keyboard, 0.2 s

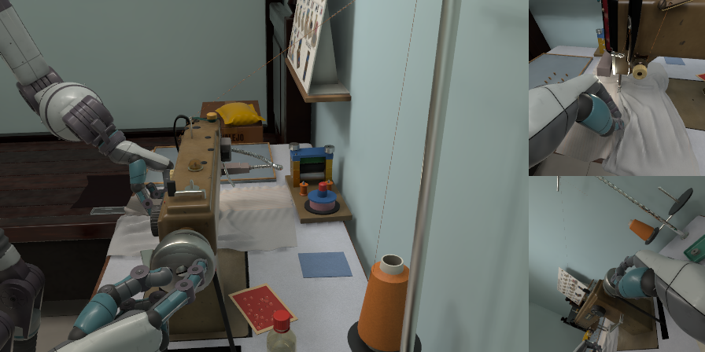R -164 376 526, 2 -7 100, 100 1 -2, 0, tips 44 96 117, 34 134 150, 7 50 81. L -248 528 992, 16 87 -47, -88 -9 -47, 0, tips 23 -46 153, 25 -67 154, 9 -54 91. Base. Camera 547, -1 41 91, 100 2 0

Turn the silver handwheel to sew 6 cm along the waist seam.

R> a31 r8 s1 index 0 4 -1 B 0 0 0.1
